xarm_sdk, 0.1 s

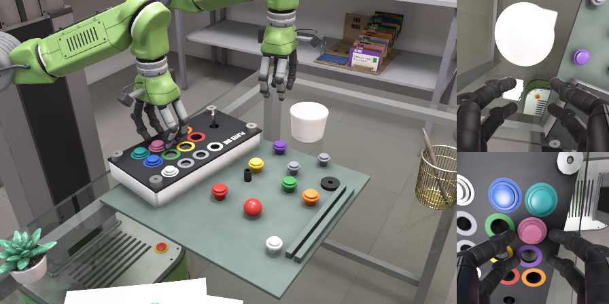R 349 -15 71, 0 3 -100, -100 5 0, 40, tips 18 -28 147, 18 28 147, -18 25 147, -18 -25 146. L 495 229 119, 0 0 -100, 16 -99 0, 40, tips 19 28 147, 18 -28 147, -18 -28 147, -18 28 147. Base. Camera 912 -600 551, -47 69 -55, 84 55 -2
right.set_servo_cartesian([349.0, -14.6, 71.0, -179.9, 1.8, -92.6])
right.set_gripper_position(269)
right.move_thumb(18.4, -27.7, 146.9)
right.move_index(18.4, 28.2, 146.6)
right.move_middle(-18.4, 25.2, 146.5)
right.move_ring(-18.4, -24.7, 146.2)
left.set_servo_cartesian([494.8, 229.0, 118.5, -179.9, 0.0, 9.1])
left.set_gripper_position(269)
left.move_thumb(18.8, 27.7, 146.9)
left.move_index(18.4, -28.2, 146.6)
left.move_middle(-18.4, -27.9, 146.5)
left.move_ring(-18.4, 27.8, 146.7)
base.move(0.0, 0.0, 0.0)

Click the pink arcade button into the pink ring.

right.set_servo_cartesian([348.9, -14.4, 79.5, -179.9, 1.8, -92.6])
right.set_gripper_position(235)
right.move_thumb(18.4, -23.7, 147.0)
right.move_index(18.4, 25.2, 146.6)
right.move_middle(-18.4, 22.2, 146.5)
right.move_ring(-18.4, -22.7, 147.2)
left.set_servo_cartesian([494.7, 228.9, 118.7, -179.9, 0.0, 9.1])
left.set_gripper_position(268)
left.move_index(18.4, -28.1, 146.6)
left.move_middle(-18.4, -26.9, 146.6)
left.move_ring(-18.4, 27.7, 146.8)
